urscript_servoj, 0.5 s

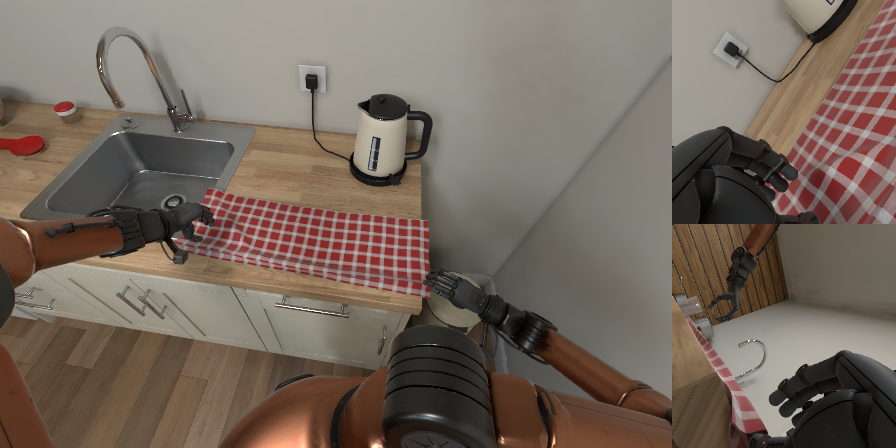R joints -38 -84 -119 108 12 61 -158, 184 -420 24, 85 15 -50, 41 41 82, 26, tips 12 20 105, 17 58 106, 3 58 105, -11 59 102. L joints -13 56 -4 89 -105 -19 59, 581 -53 95, 14 -15 -98, -52 83 -20, 28, tips 12 -19 104, 17 -60 105, 3 -60 105, -11 -61 102. Torso joints 216. Head -36 52. Camera 41 -44 688, 50 -36 -79, -59 -81 0
servoj([-0.6551, -1.4654, -2.0722, 1.8860, 0.2094, 1.0560, -2.7499]) # right
rq_move(174) # right
set_thumb([0.012, 0.020, 0.105]) # right
set_index([0.017, 0.058, 0.106]) # right
set_middle([0.003, 0.058, 0.105]) # right
set_ring([-0.011, 0.059, 0.102]) # right
servoj([-0.2216, 0.9728, -0.0665, 1.5491, -1.8407, -0.3353, 1.0363]) # left
rq_move(165) # left
set_thumb([0.012, -0.019, 0.104]) # left
set_index([0.017, -0.060, 0.105]) # left
set_middle([0.003, -0.060, 0.105]) # left
set_ring([-0.011, -0.061, 0.102]) # left
set_torso([0.216])
set_head([-0.6261, 0.9096])

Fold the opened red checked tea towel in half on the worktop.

servoj([-0.6565, -1.4713, -2.0746, 1.9171, 0.2087, 1.0225, -2.7586]) # right
rq_move(175) # right
set_middle([0.004, 0.058, 0.105]) # right
set_ring([-0.011, 0.058, 0.102]) # right
servoj([-0.0869, 1.0373, -0.0285, 1.4590, -1.6930, -0.2614, 0.9667]) # left
set_index([0.018, -0.059, 0.105]) # left
